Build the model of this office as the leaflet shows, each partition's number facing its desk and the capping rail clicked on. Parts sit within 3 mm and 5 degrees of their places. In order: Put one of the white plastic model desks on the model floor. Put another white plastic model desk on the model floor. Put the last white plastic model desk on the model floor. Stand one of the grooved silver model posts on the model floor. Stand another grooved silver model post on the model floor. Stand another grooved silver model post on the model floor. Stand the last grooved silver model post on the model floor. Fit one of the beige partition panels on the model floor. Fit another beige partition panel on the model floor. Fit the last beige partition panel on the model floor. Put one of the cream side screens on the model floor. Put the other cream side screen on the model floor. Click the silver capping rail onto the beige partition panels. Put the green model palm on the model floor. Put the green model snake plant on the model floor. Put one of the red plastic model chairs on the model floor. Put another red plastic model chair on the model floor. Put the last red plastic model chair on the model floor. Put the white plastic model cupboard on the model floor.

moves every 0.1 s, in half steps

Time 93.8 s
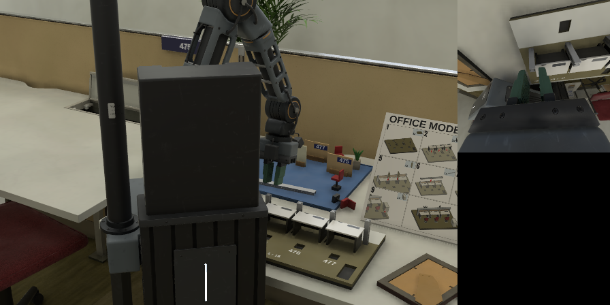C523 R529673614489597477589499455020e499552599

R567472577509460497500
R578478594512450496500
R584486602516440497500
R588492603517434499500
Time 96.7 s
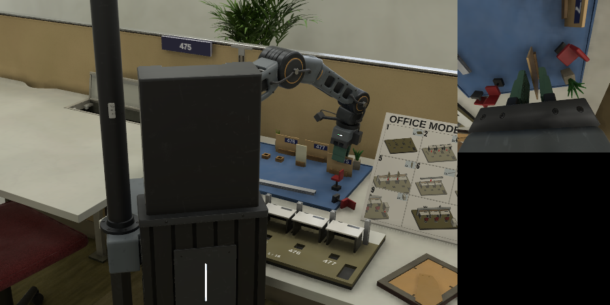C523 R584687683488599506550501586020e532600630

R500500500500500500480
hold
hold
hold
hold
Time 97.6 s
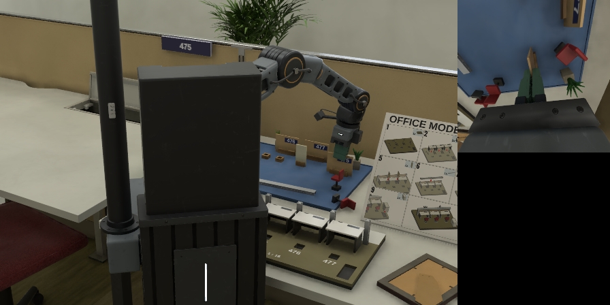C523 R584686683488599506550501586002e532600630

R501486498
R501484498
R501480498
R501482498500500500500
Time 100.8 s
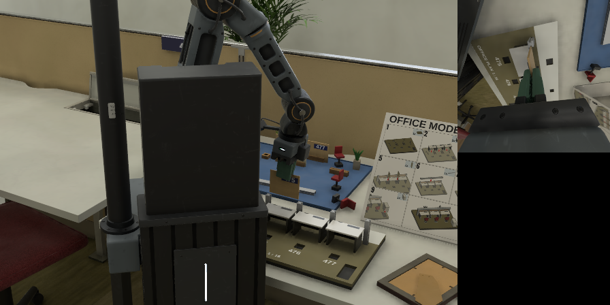C523 R534666605488599506550501586002e491549587

R500506500
hold
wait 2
R503504499
R503508499
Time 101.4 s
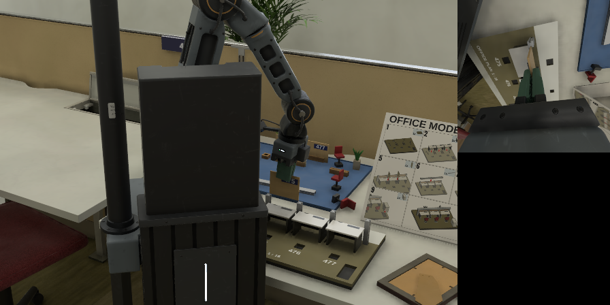C523 R535667605488599507550500586002e492549587

R501510498
R499510497
R498510499
R500512500
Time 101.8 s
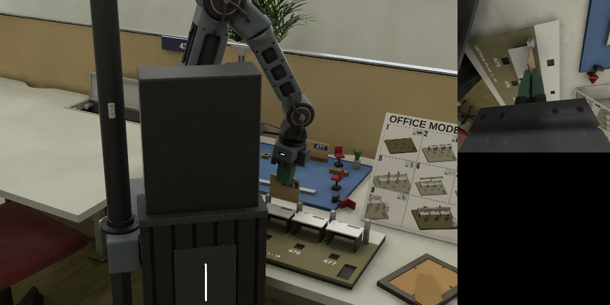C523 R535669605488599507550500586002e494549588

R499514502
R499512502
R499512502
R500512500
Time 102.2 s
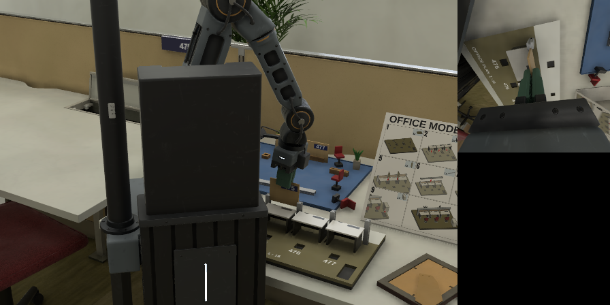C523 R535672605488599506550500586002e497550589

R500512500
R500510500
R501512498
R501512498
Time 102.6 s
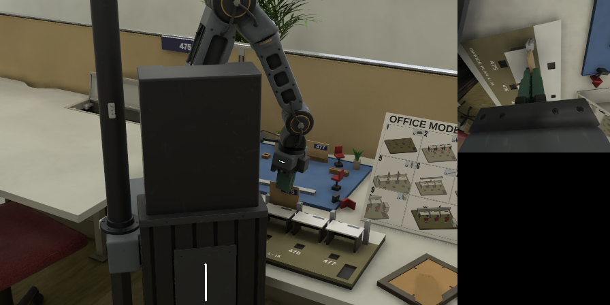C523 R535674605488599507550500586002e500551589

R500512500
R499512502
R501512503
R502510501
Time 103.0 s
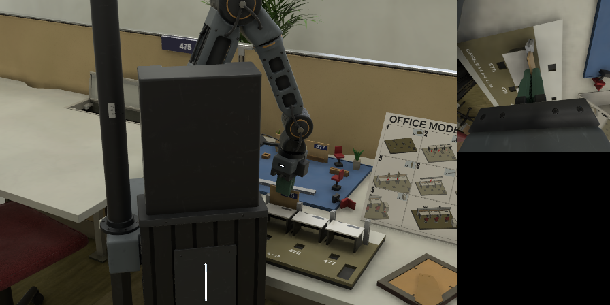C523 R535677605488599506550500586002e503552590

R500510500
R500512500
R500512500
R500512500
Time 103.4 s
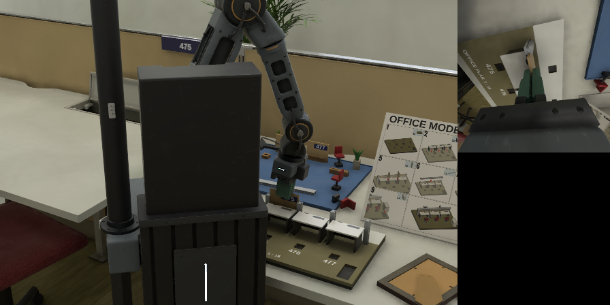C523 R535679605488599506550500586002e505553591

R500512500
R500512500
R500510500
R499512502
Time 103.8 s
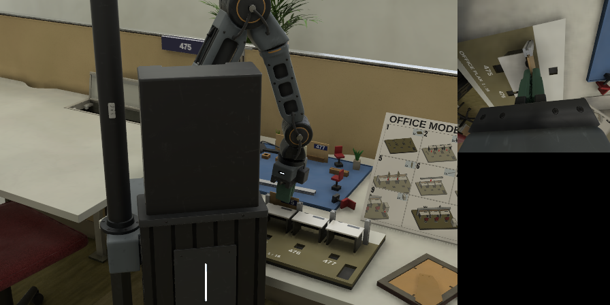C523 R535682605488599506550500586002e508555592

R499512502
R500512500
R501512498
R501510498
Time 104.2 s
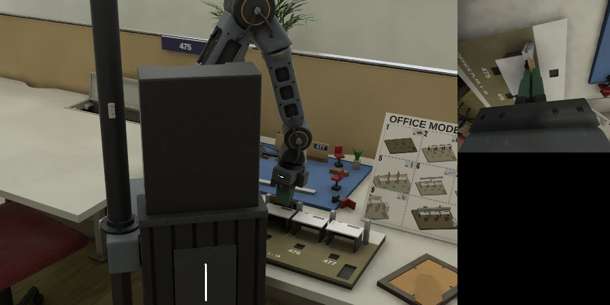C523 R535684605488599507550500586002e511556593

R500500500
hold
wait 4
R500500500500500500515
R500500500500500500513
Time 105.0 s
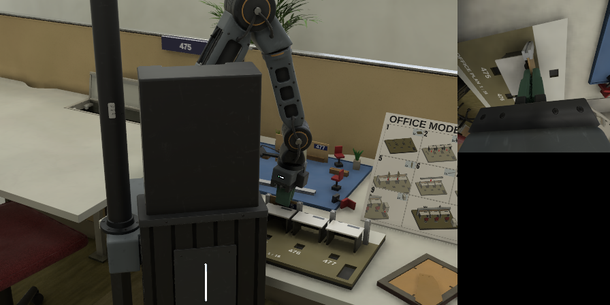C523 R535684605488599507550500586002e510556593

hold
hold
hold
hold
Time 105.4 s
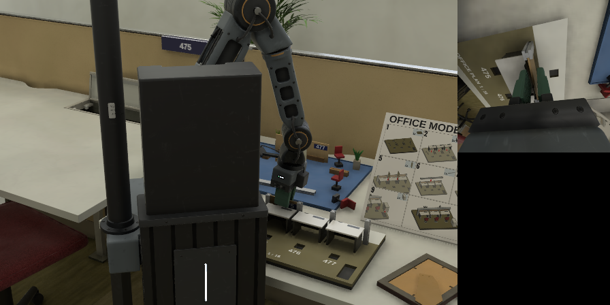C523 R535684605488599507550500586015e510556593

hold
R500490500
R502476501
R503462503
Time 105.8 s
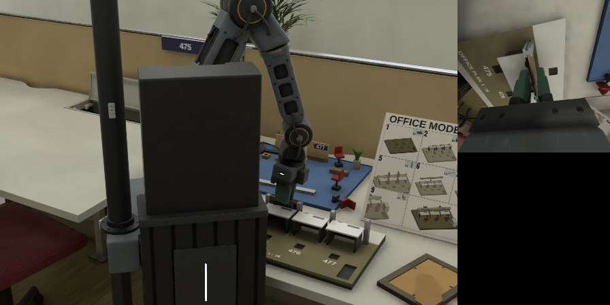C523 R535681605488599507550500586015e508555592

R507456511
R511454529
R516458552
R523466577498500499500
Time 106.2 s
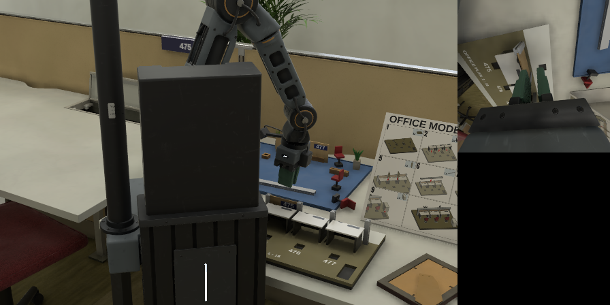C523 R538672613488599506550500586015e500552592

R531474597499500497500
R535484609499500497500
R539492618499500497500
R537498622499500497500
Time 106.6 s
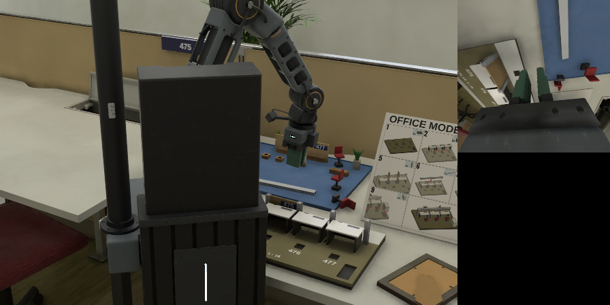C523 R545669636490599504550501586015e503554600

R536500620499500496500
R539500616499500496500
R542500615499500496500
R541502617498500493500
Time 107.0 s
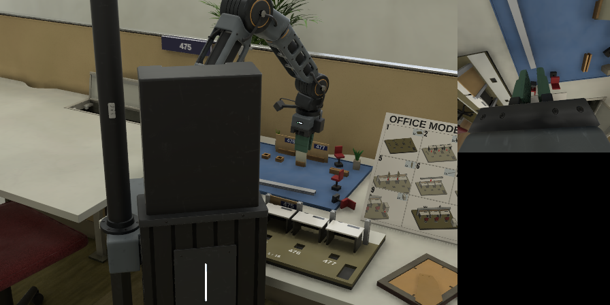C523 R553668660493600503550501587015e509562613

R541504617498500493500
R542506620499500496500
R540508619499500496500
R541510617499500496500
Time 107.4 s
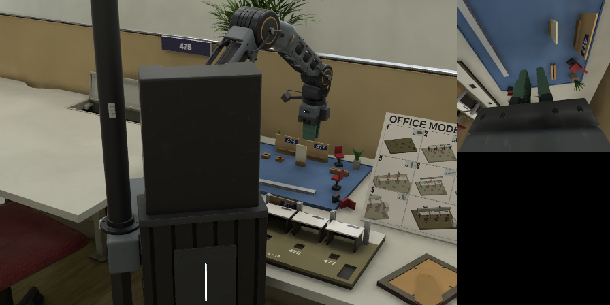C523 R561669685497600501550501587015e515574627

R542512613499500496500
R539520604499500496500
R534528589
R522536566
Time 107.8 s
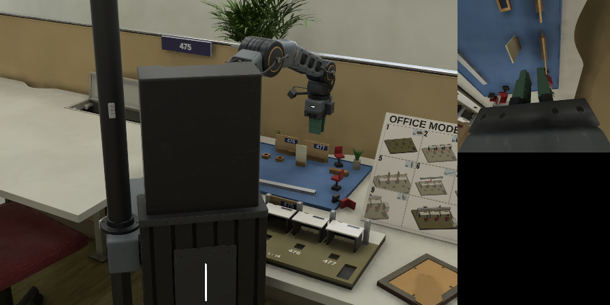C523 R568673706499600499550501586015e519596640

R516542546501500498500
R510540527
R504534512
R501520503
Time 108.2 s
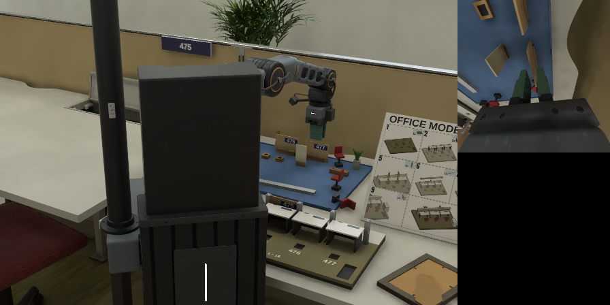C523 R570681710500600499550501586015e521610644

R500510500
hold
hold
hold
R499506497
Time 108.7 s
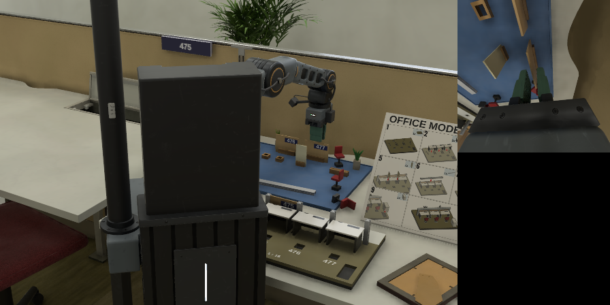C523 R570682711500600500550500586015e521611644

R499512497
R499518497
R498520499
R498518499
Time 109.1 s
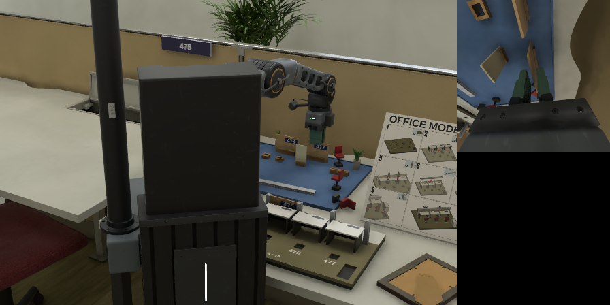C523 R570685710500600500550500586015e521611644

R498512499
hold
hold
hold
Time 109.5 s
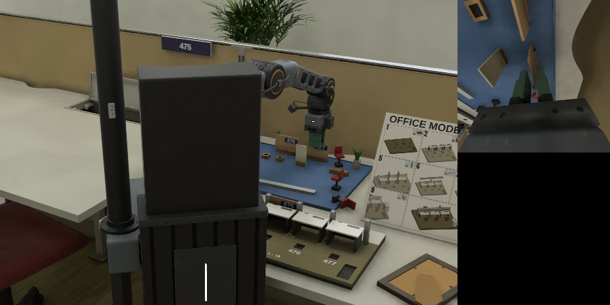C523 R569686710500600500550500586015e521612645

R500500500500500500485
hold
hold
hold
hold
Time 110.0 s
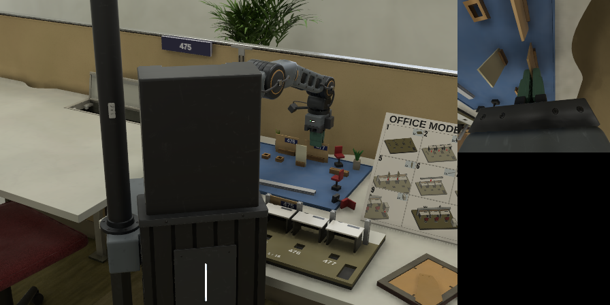C523 R570687710500600500550500586002e521612645

hold
R500498500
R499494497
R499490497
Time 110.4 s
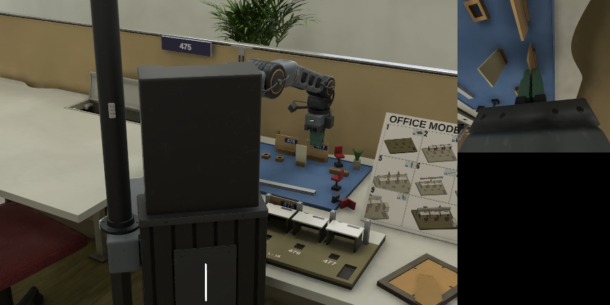C523 R570686710500600500550500586002e521612644

R499486497
R498484499
R500480500
R499482502
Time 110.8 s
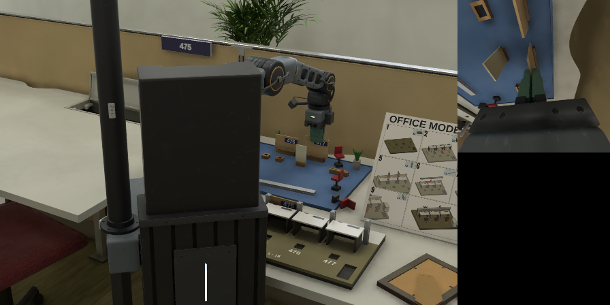C523 R569682710500600500550500586002e521610644

hold
hold
hold
R501482498
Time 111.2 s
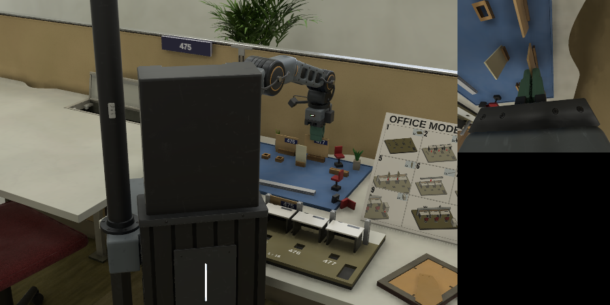C523 R569682710500600500550500587002e521610644

R500462494
R498438487
R496426480
R497422465
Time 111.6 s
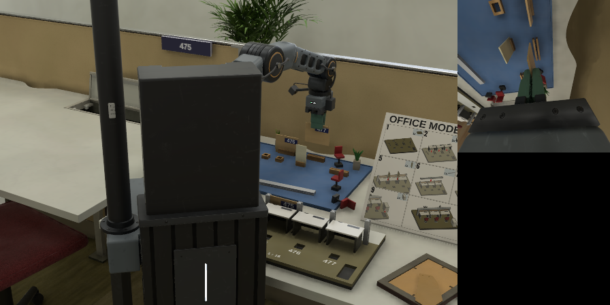C523 R569668707500600500550500586002e520600642

R500430449
R503438429
R503448415
R504462400
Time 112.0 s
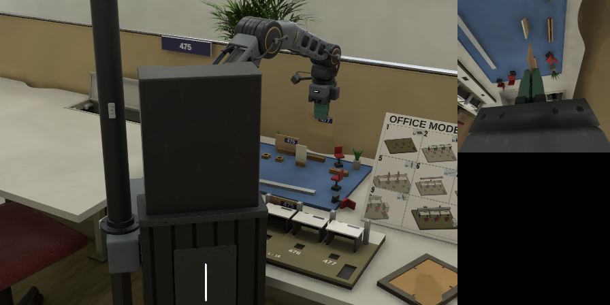C523 R569656692500600500550500587002e517581632

R508474389
R509486379
R508492370
R504500367
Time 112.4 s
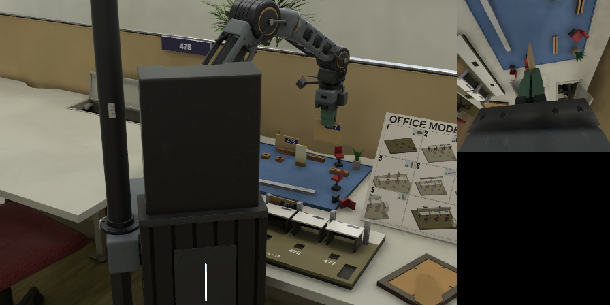C523 R571654666500600500550500587002e514567618

R503502364
R504504362
R504502362
R503500364
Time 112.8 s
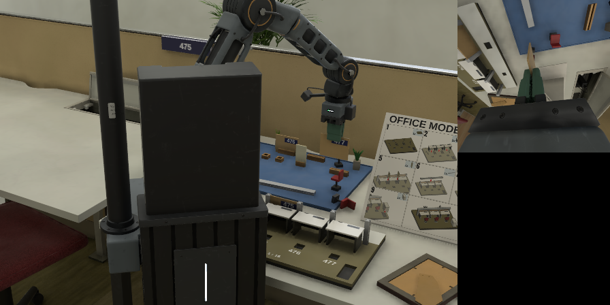C523 R572654638500600500550500587002e510559604

R504496367
R506496367
R506500367
R508506368
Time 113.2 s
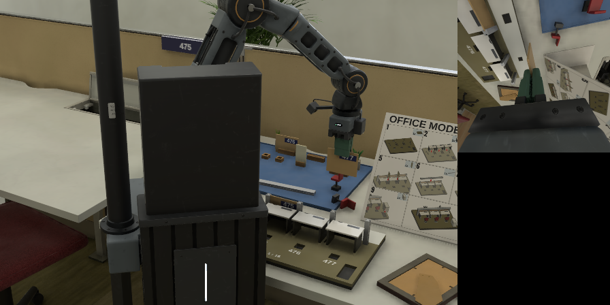C523 R573654610500600500550500587002e507554592

R509512372
R510518383
R509526398
R506536424
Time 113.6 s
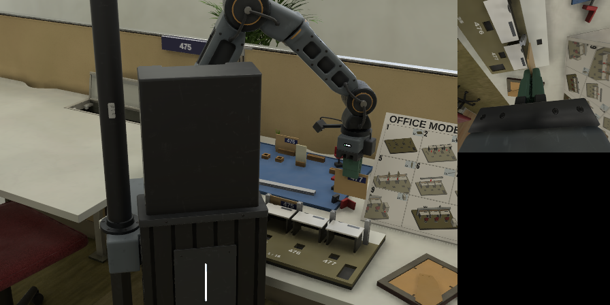C523 R574658587500600500550500586002e508554584

R504542451
R500540475
R499532489
R501520498
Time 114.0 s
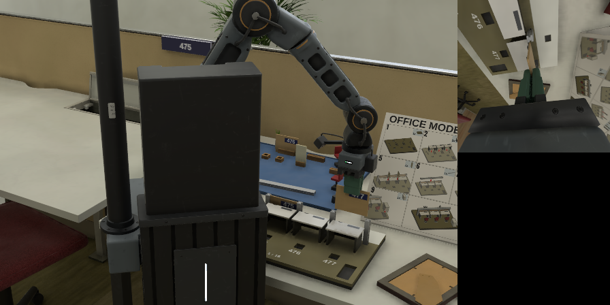C523 R574666582500600500550500587002e513556582

hold
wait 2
R500500500
R500504500
R497508501
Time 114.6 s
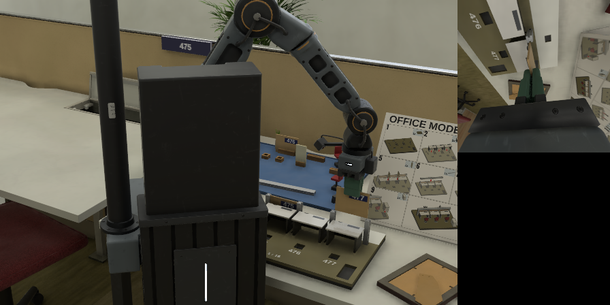C523 R574667582500600500550500587002e514557582

R498510499
R500510500
R503512499
R502512501
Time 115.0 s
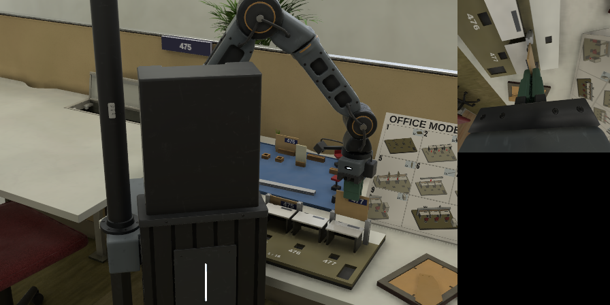C523 R574669582500600500550500586002e515558582

R500510500
R498510499
R500510500
R502510501
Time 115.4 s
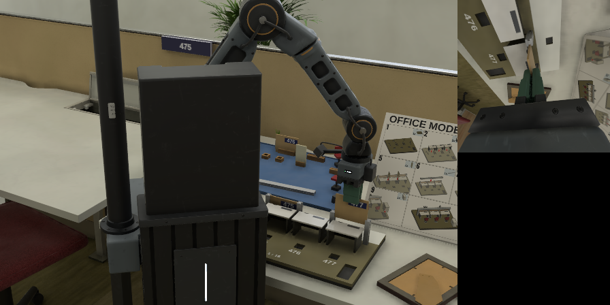C523 R574671582500600500550500586002e517559582

R502510501
R500512500
R497512501
R497512501
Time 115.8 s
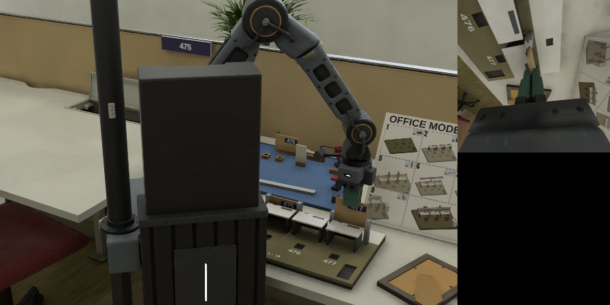C523 R574674582500600500550500586002e518560582

R497510501
R500510500
R500510500
R500510500
